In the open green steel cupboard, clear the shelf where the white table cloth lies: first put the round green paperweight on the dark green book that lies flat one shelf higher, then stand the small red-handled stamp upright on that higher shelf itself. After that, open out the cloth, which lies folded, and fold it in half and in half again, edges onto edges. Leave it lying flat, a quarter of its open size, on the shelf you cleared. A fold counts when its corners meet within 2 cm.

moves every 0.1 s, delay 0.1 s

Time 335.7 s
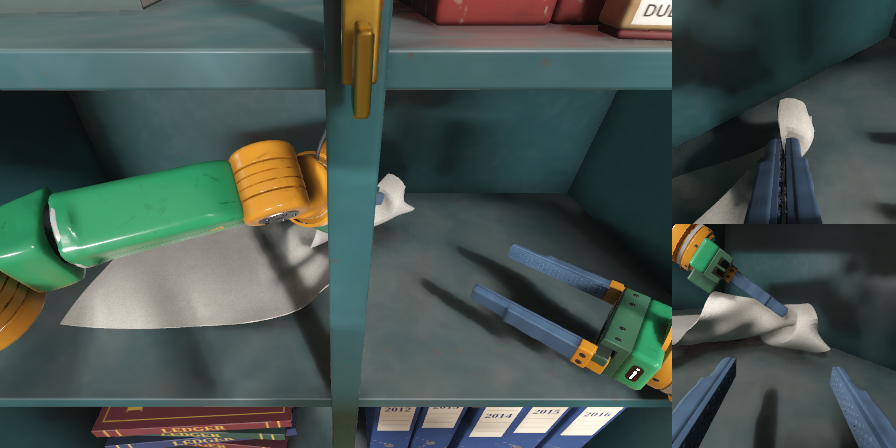C538 R549567317429504570570500571080e604567224 L521563347546552572585499447003e447538281 E500538

L519500499500508500500
L526500499501510500500
L528499499501512500500
L526499499501512500500
L522499499501510499500
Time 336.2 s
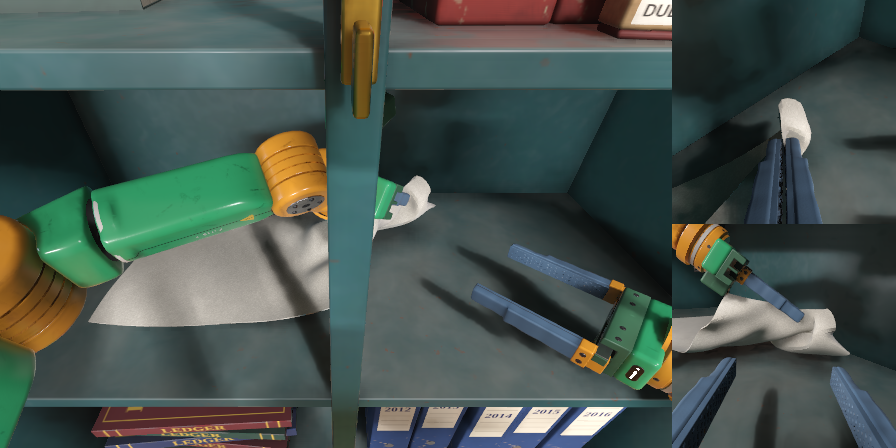C538 R549567317429504570570500571080e604567224 L530563347553552567578500438003e454539283 E500538

L518499498500507499500
L513499498500505500500
L506499498501503500500
hold
L499500499500501499500
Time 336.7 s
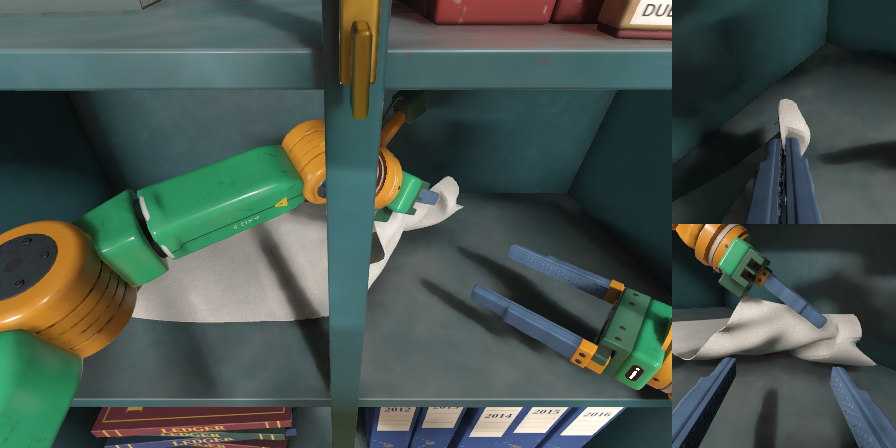C538 R549567317429504570570500571080e604567224 L540563347562552559568501427003e460541284 E500538

R499499499501500500500 L499500499
hold
hold
hold
hold
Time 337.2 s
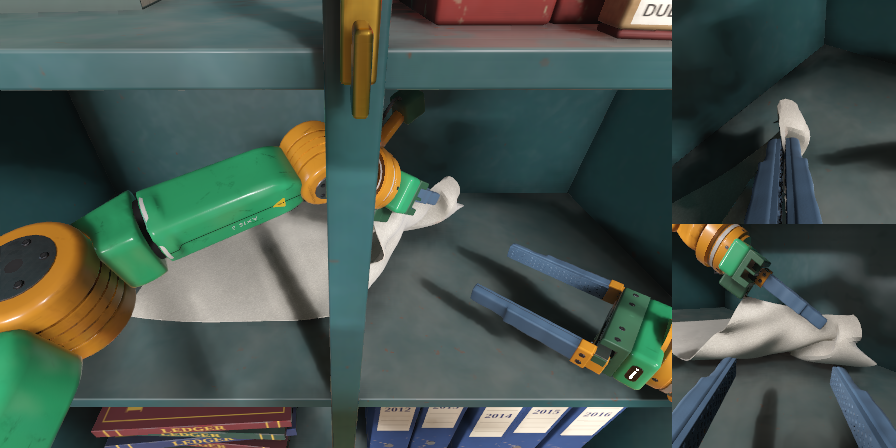C538 R549567317429503570570500571080e604567224 L540563347563551558568500427003e460541284 E500538

hold
hold
hold
R504498494499501499500 L507503498501502500500
R510496489498502498500 L515506496501504499500
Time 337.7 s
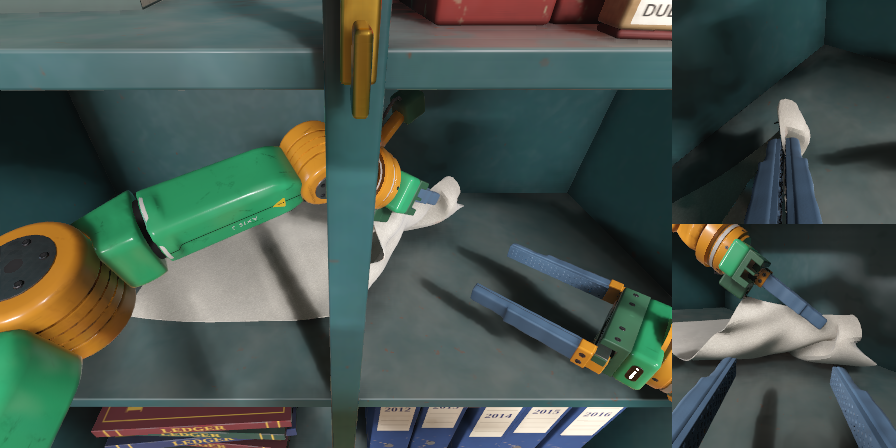C538 R549567317429503570570500571080e604567224 L540563347563551558568500427003e460541284 E500538

R514495485497502497500 L519507495501506498500
R515495485496502496500 L520507495502507498500
R513495486496502497500 L519507496502506498500
R511495488497502498500 L517507496501506498500
R509496490498502498500 L513505497501505499500
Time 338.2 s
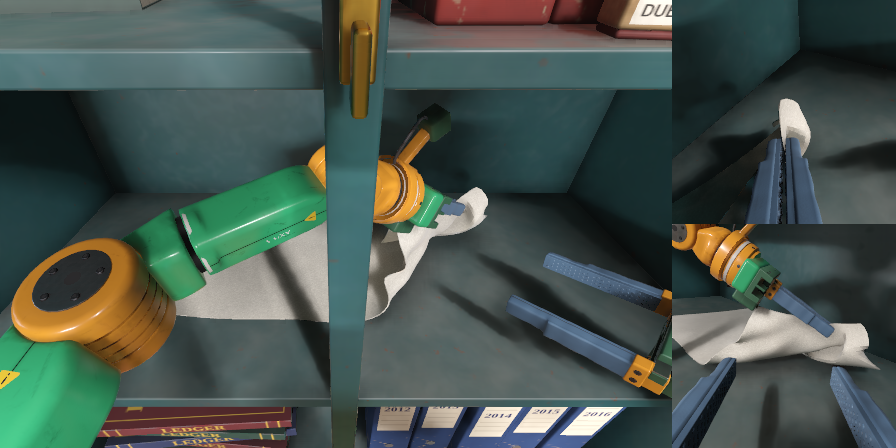C538 R556564310432511572573500569080e602567216 L550567345570549553560500420003e467546284 E500538

R506498492 L509503497501503499500
R502499496499500499500
R500499498 L500500498
R499499499
hold
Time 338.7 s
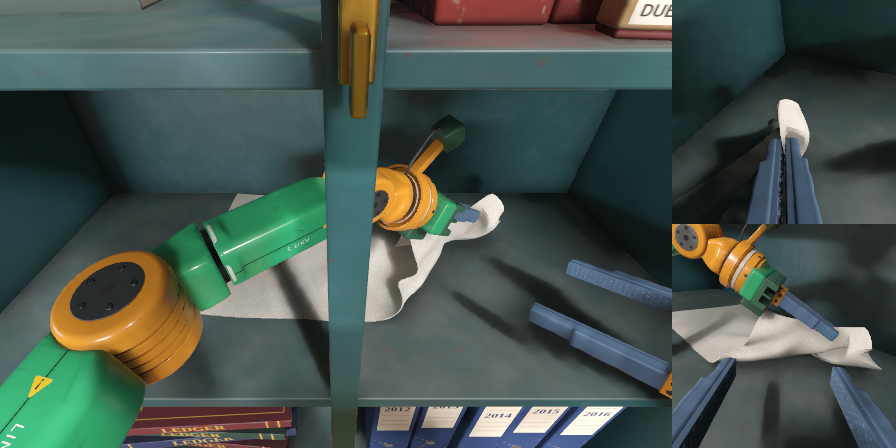C538 R559563307433515573574500567080e601566213 L555569345573547550556500417003e470548284 E500538

hold
hold
hold
hold
hold
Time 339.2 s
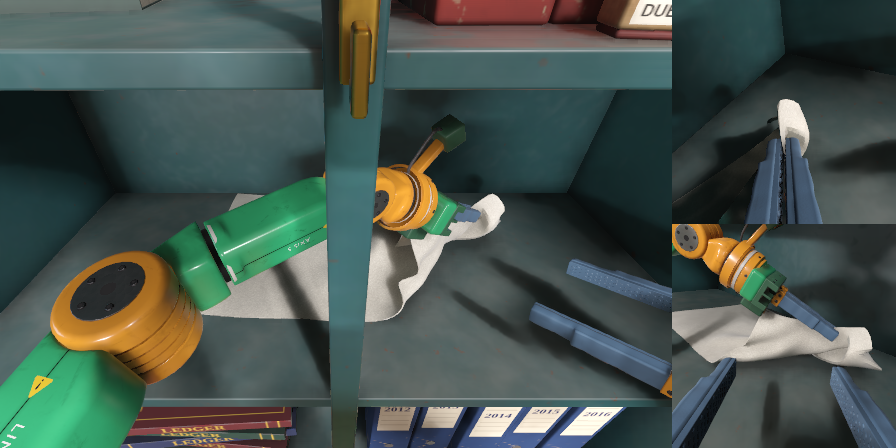C538 R559563307433514573574500567080e601566213 L555569345573547550556500417003e470548284 E500538

hold
hold
hold
hold
L500503498500500500540
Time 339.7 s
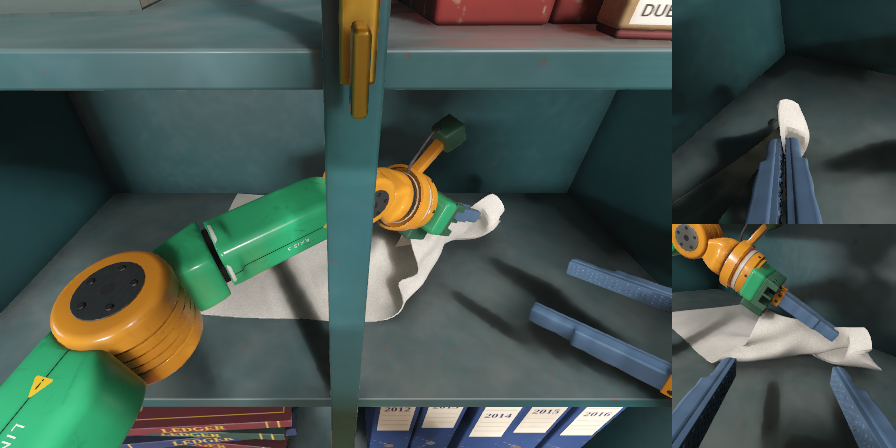C538 R559563307433514573574500567080e601566213 L555569345573547550556500417003e470548284 E500538

L501505499500500500540
L501506500500501500540
L501506499500501500533
L500504499
hold
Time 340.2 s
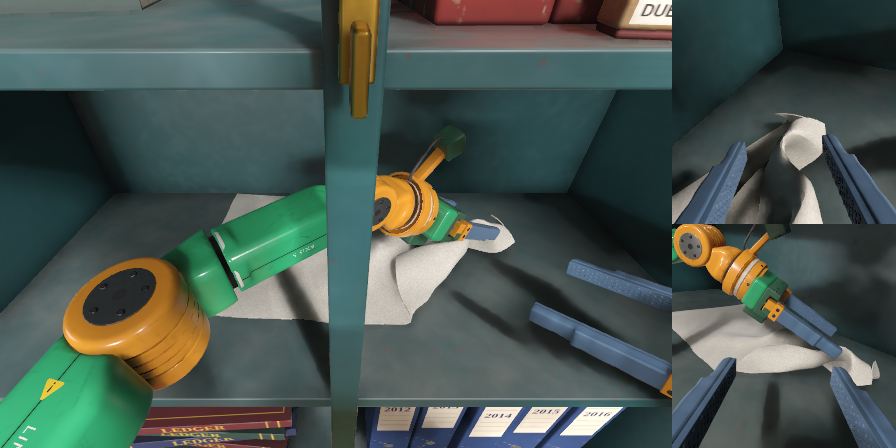C538 R559563307433514573574500567080e601566213 L556572345573547549556500417064e471549284 E500538

hold
hold
L489496498500499500516
L479493498
L469492497499499500500
L462493495
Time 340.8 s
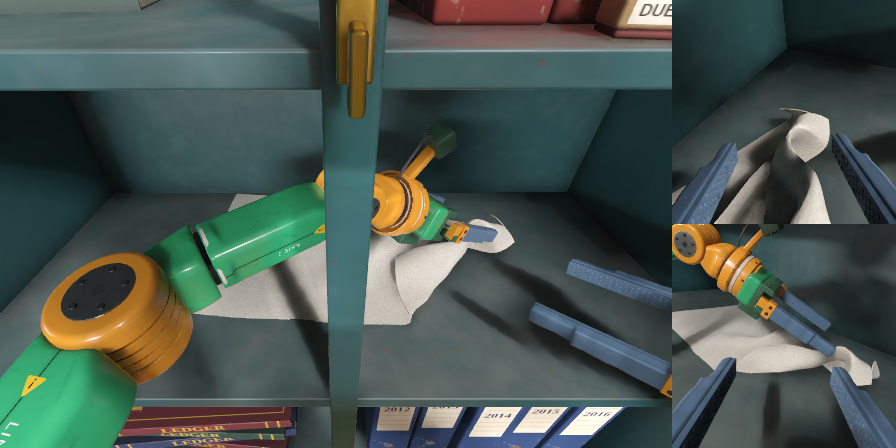C538 R559563307433514573574500567080e601566213 L552570345573547550557500418080e466548285 E500538

L456494493498499501500e459492497
L452496492498497501500
L450499491498496501500
L449501490497496501500
L450502489497496501500
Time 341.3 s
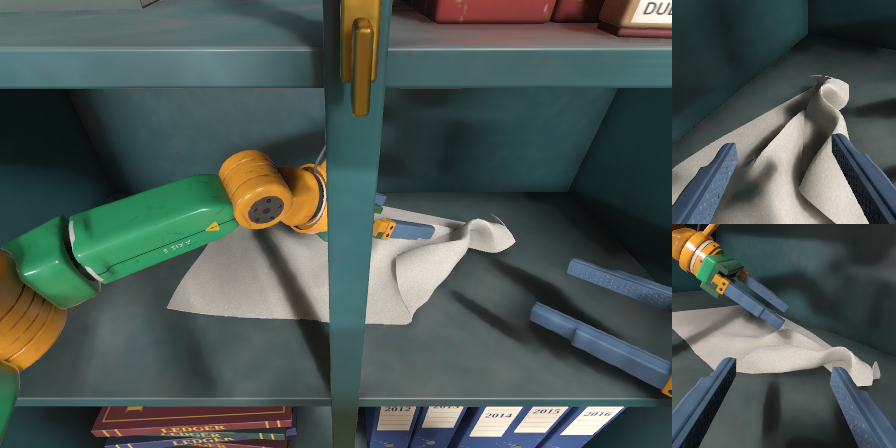C538 R559563307433514573574500568080e602566213 L528567342570549552560499420080e443545282 E500538

L450503488498495502500
L451504488499495502500
L453504488499494502500
L458504489499494501500
L463503490499495501500
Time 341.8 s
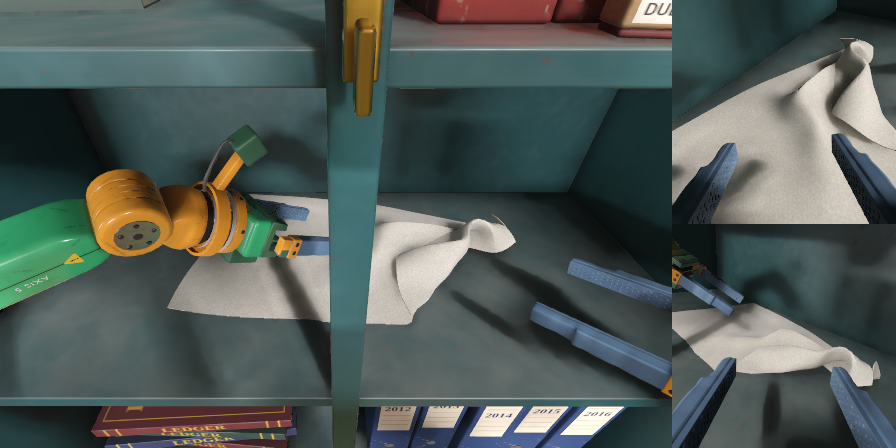C538 R559563307433514573574500568080e602566213 L501569336563551558568499427080e423547271 E500538

L469502491499496502500
L475502492499496502500
L481501493499496501500
L486501495
L492500497500499500500
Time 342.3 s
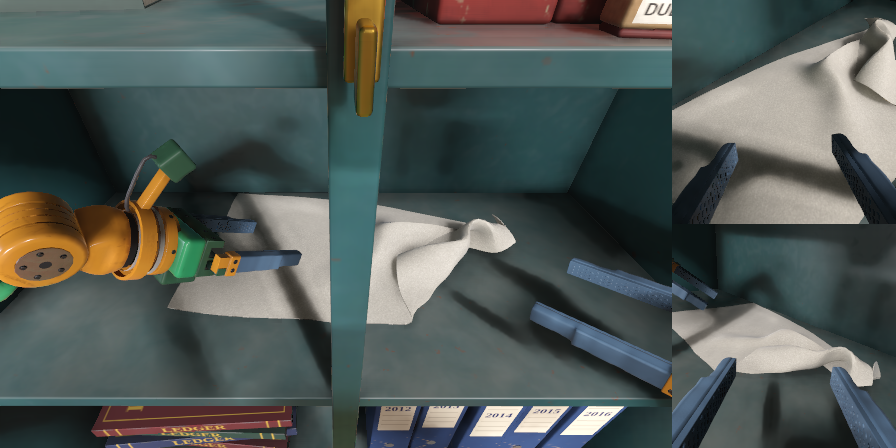C538 R559563307433514573574500567080e602566213 L486570332557553563574500433080e414549261 E500538

L497500499
hold
hold
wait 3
L500500500
hold
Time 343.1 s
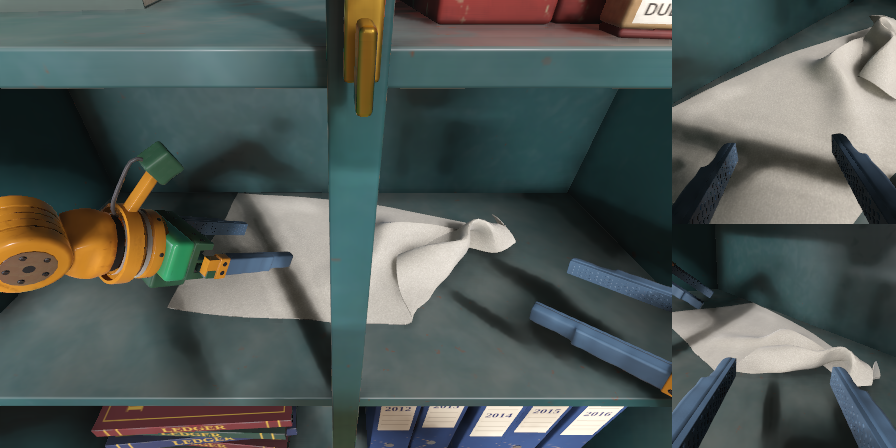C538 R559563307433514573574500567080e602566213 L484570332557553563574500433080e413549259 E500538

hold
hold
R497500502498503498460 L504503505
R494500506496505496460 L508507512
R491501510493507494460 L510512515
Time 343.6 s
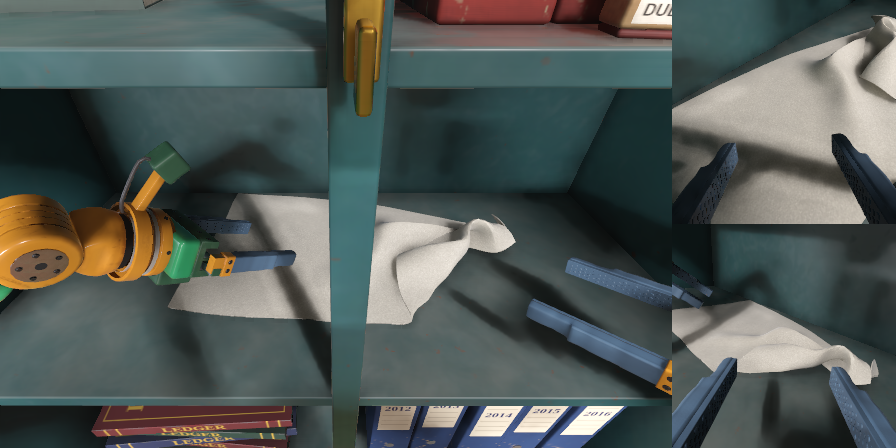C538 R558563308436517575576500565068e602565213 L485571334557553563574500433080e414549261 E500538

R488502513491508493460 L510514516501500501500e511499514
R483502516490509492462 L509514515e510502513
R478502519489510492500 L507513512e509505511
R474502522489511493500 L505512508e506504507
R473502524489511494500 L503508505
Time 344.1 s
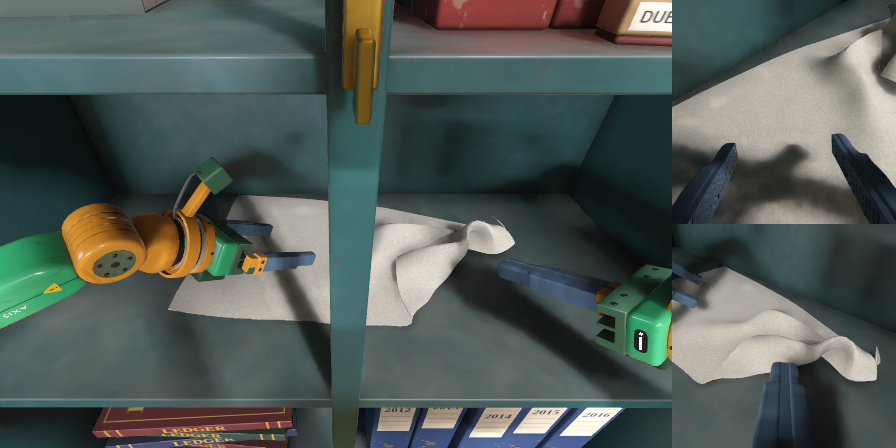C538 R548566317451541577584500554000e606554226 L490579342556553563574500433080e420551268 E500538

R469502525488511495500 L501504502
R464504525488510495500
R462505523488509495500e461482564
R462506520488508495500e456480552
R465508516490506496500e458484538
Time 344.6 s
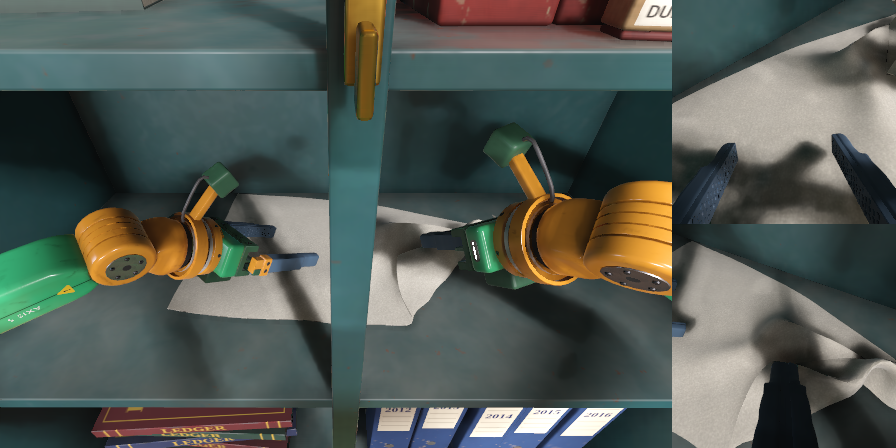C538 R530569330471564571593501538000e594547264 L491580343556553563575500433080e421552268 E500538

R469510512492505497500e462491528
R477512508495503498500
R484515504497502498500
R491515502
R497512500
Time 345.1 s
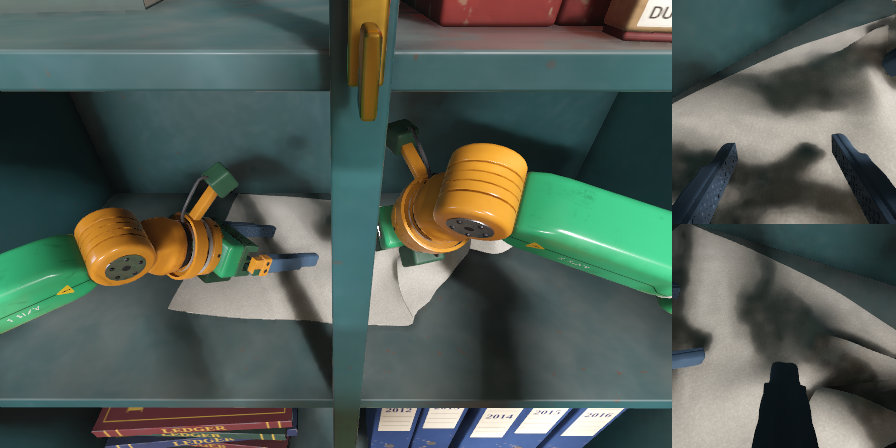C538 R516575335480574564595500531000e576543278 L491580343556553563575500433080e421552268 E500538

R500507499500500500500
R501502499
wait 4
R501500499
R502500500 L501499499
hold
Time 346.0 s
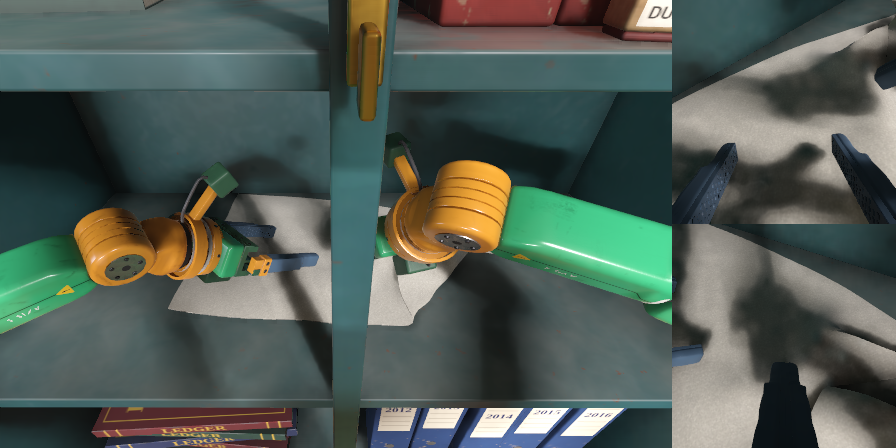C538 R516578336480574564595500531000e575544279 L491580343557553563574500433080e421552268 E500538

L501500499
hold
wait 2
R501502499 L500502499
R501504499 L500504499
R500505499 L501505499
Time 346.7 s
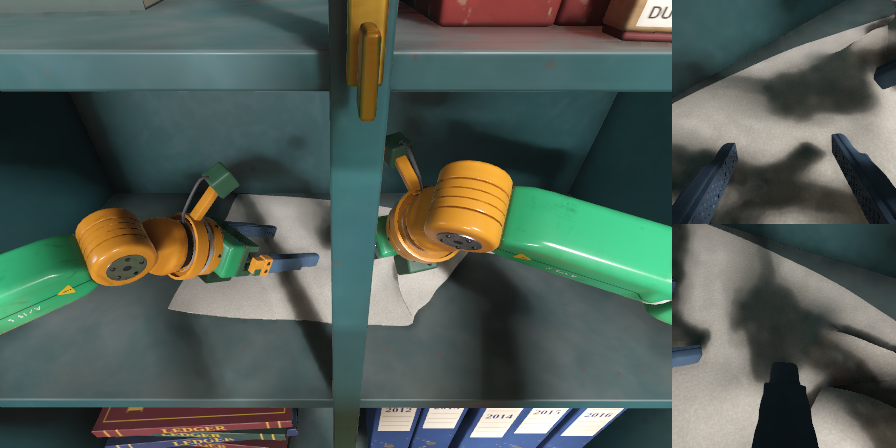C538 R516578336480574564595499531000e576544279 L491581343557553563574500433080e421552269 E500538

R500505498 L501505499
R500505498 L500504499
R500504499 L500504499
R500498499 L501500499
hold
